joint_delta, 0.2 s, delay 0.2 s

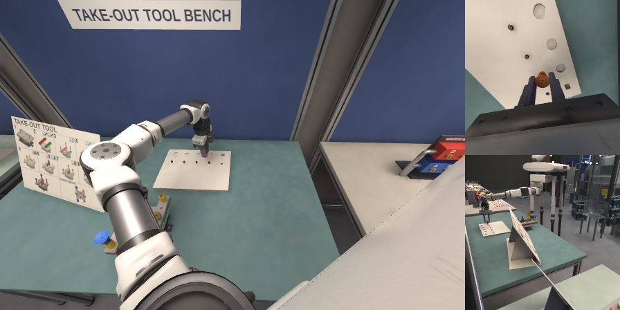R joints -16 96 101 75 82 81 76, 818 -218 70, 1 0 -100, 73 -69 1, 25. Torso joints 683. Base. Camera 242 -40 628, 62 -35 -70, -49 -87 0

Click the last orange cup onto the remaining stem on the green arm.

R364558461670469521468475
